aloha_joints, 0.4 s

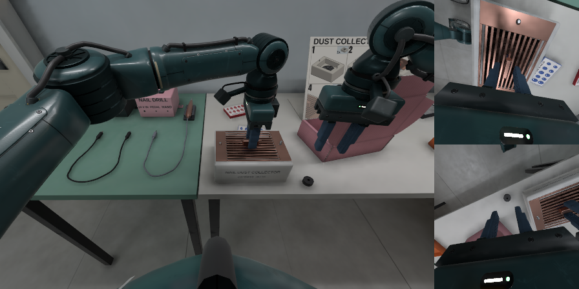R joints 99 58 -78 116 -77 106 -110, 387 -242 148, 0 0 -100, 17 98 0, 36. L joints 100 -4 -91 67 100 -92 -18, 468 -91 97, 0 0 -100, 100 1 0, 30. Torso joints 244. Base. Head 0 42. Camera 113 0 398, 74 0 -67, 0 -100 0
[1.744, -0.074, -1.594, 1.171, 1.743, -1.605, -0.319, 0.27, 1.725, 1.012, -1.356, 2.023, -1.339, 1.847, -1.915, 0.33, 0.244, 0.000, 0.000, 0.000, 0.000, 0.734]

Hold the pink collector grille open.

[1.739, -0.073, -1.597, 1.174, 1.740, -1.601, -0.317, 0.27, 1.725, 1.012, -1.356, 2.024, -1.339, 1.847, -1.915, 0.33, 0.244, 0.000, 0.000, 0.000, 0.001, 0.734]
